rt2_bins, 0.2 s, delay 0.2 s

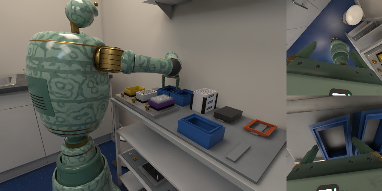R 597 -303 90, 0 -1 -100, -21 -98 1, 110. L 380 345 219, 0 0 -100, 29 -96 0, 110. Base. Camera -432 -717 400, 80 50 -33, 53 -85 1

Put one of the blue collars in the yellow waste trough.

0 128 128 128 128 128 128 0 128 128 128 128 128 128 0 128 128 128
